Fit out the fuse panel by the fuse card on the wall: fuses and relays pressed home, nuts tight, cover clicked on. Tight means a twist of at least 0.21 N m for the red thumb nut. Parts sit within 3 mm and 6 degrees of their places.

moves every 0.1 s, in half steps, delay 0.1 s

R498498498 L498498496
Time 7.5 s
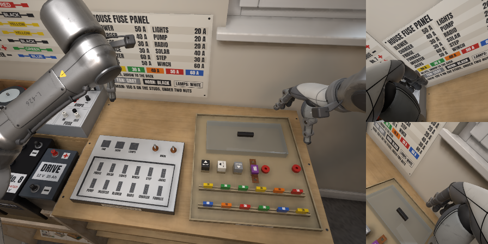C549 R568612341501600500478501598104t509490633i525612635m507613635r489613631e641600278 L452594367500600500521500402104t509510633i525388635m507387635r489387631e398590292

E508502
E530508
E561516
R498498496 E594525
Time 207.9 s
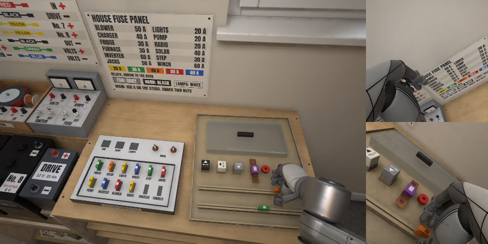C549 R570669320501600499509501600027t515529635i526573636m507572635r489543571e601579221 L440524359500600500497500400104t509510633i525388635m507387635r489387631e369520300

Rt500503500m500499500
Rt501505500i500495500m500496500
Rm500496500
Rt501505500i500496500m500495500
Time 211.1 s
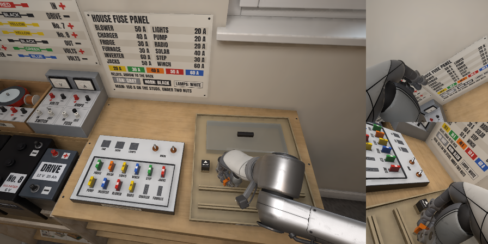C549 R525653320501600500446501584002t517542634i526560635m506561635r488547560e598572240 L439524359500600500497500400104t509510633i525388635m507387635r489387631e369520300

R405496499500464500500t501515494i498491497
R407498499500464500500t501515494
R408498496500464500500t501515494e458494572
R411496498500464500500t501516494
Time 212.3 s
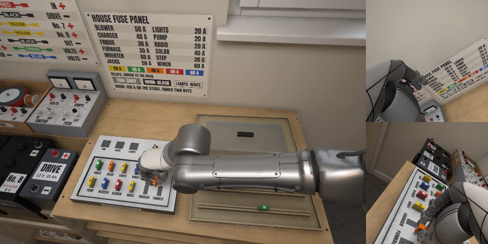C549 R473653321500600501403500525002t517542634i526560635m506561635r488547560e571570278 L439524359500600500497500400104t509510633i525388635m507387635r489387631e369520300

R460522498504482509500t500516495
R476526496504488507500t500516495
R491522496t500516494
R497518497t500516494
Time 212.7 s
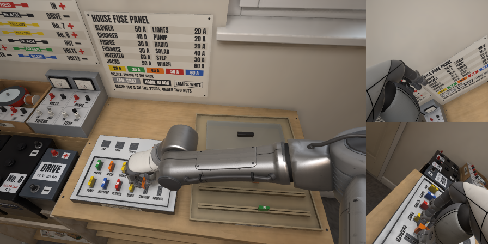C549 R465657321495600503401495511002t517542634i526560635m506561635r488547560e564571283 L439524359500600500497500400104t509510633i525388635m507387635r489387631e369520300

R499514496t500516494
R499508496t500516494
R499504496t500516494
Rt500516494
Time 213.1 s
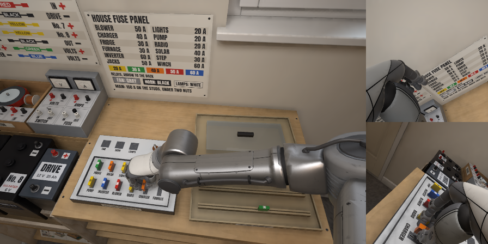C549 R464661321495600503401494511002t517542634i526560635m506561635r488547560e563574283 L439524359500600500497500400104t509510633i525388635m507387635r489387631e369520300

Rt500516494i497491497
Rt500516494
Rt500516494
Rt500516494
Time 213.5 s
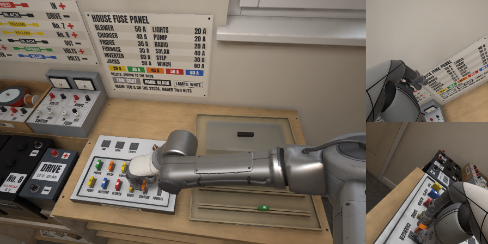C549 R464661321495600503401494511002t517542634i526560636m506561635r488547560e563574283 L439524359500600500497500400104t509510633i525388635m507387635r489387631e369520300

Rt500516494
Rt500515494m500494497
R499500496t500515494
Rt500515494
Rt500516495m500495498
Rt499516495
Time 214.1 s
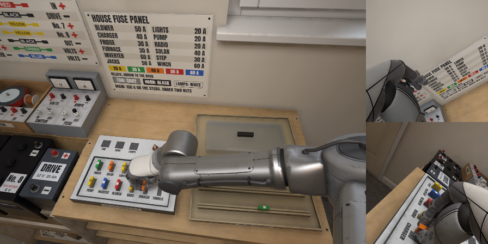C549 R465661321495600503401494511002t517542634i525560636m507561634r488547560e563574283 L439524359500600500497500400104t509510633i525388635m507387635r489387631e369520300

Rt499516495
R500500498496502501500t499516494
R500504500490504502500t499516494
R500506500490504502500t499516494
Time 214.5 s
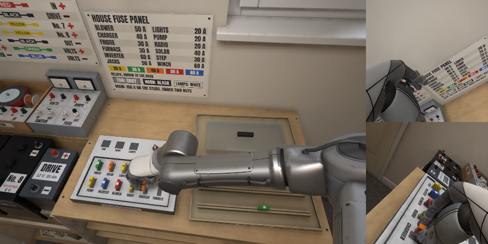C549 R465662321494600502401494511002t517542635i525560636m507561635r488547560e563574283 L439524359500600500497500400104t509510633i525388635m507387635r489387631e369520300

R498506500t499515494
R500504498t499515494
R499504496t499515494
R499504496t499515495
